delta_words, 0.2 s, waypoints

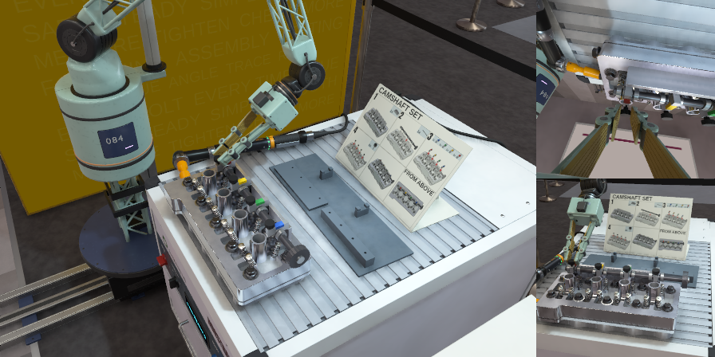R -130 800 1103, -72 57 -40, 49 1 -87, 24. Camera 995, 0 63 78, 100 0 0

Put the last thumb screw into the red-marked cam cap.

R down 1 tipaway 0 close 24
